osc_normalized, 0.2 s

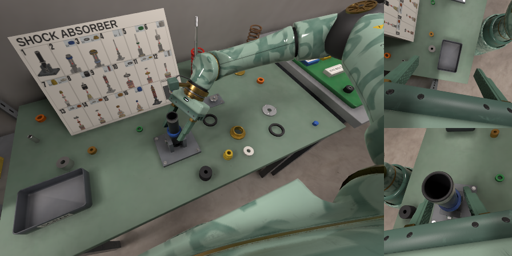R 437 -82 110, -27 65 -72, 93 37 -1, 60. L 434 323 359, 0 -35 -94, -100 0 0, 110. Camera 162 -27 544, 50 -21 -84, -39 -92 0

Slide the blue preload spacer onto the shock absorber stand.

[0.003, 0.005, 0.004, 0.000, 0.000, -0.001, -0.09, 0.001, -0.002, 0.000, 0.000, 0.000, -0.001, -1.00]
